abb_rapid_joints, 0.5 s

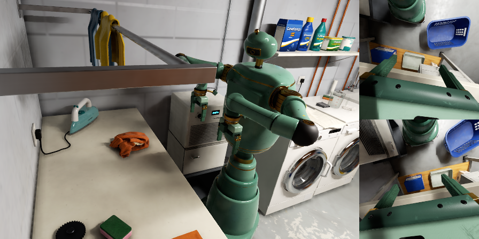R joints 106 30 -95 125 -114 102 -117, 338 -82 1080, 0 0 -100, 0 100 0, 110. L joints 95 58 -86 132 -125 113 -143, 348 220 1067, 0 0 -100, 0 100 0, 110. Torso joints 380. Base. Camera 984 964 1638, -41 -80 -44, -90 42 9
T_ROB_R: MoveAbsJ [106.0,29.6,-95.5,125.1,-113.8,101.9,-117.0], vmax, fine, tool0;
T_ROB_R: g_MoveTo 110.0;
T_ROB_L: MoveAbsJ [94.5,57.7,-86.0,132.3,-125.2,113.4,-142.7], vmax, fine, tool0;
T_ROB_L: g_MoveTo 110.0;
Set_torso [380.0];
Set_base [0.0,0.0,0.0];

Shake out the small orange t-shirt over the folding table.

T_ROB_R: MoveAbsJ [106.0,29.6,-95.5,125.0,-113.8,101.9,-117.2], vmax, fine, tool0;
T_ROB_L: MoveAbsJ [94.5,57.6,-86.1,132.1,-125.1,113.4,-142.7], vmax, fine, tool0;
Set_base [62.0,0.0,0.0];
